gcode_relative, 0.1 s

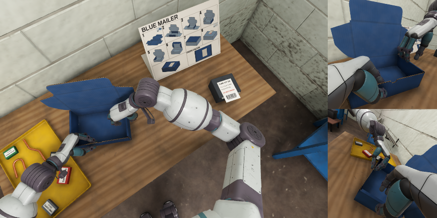R 588 -101 113, 1 3 -100, 26 96 3, 38, tips 21 29 153, 30 87 155, 6 87 154. L 563 81 57, -9 -58 -81, -95 31 -11, 0, tips 20 -46 153, 27 -64 154, 5 -63 154. Base. Camera 286 -161 978, 30 -13 -94, -41 -91 0

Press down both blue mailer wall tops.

T1 G91 G1 X0.9 Y-0.4 Z1.0 A0.0 B0.0 C0.0 S31.9
T1 M100 (thumb) 1.0 6.2 -1.1
T1 M100 (index) 0.0 -3.2 -1.0
T2 G91 G1 X0.2 Y-0.2 Z1.2
T2 M100 (thumb) 0.0 8.1 2.0
T2 M100 (index) -1.1 -6.0 2.0
T2 M100 (middle) -1.0 -3.0 1.0
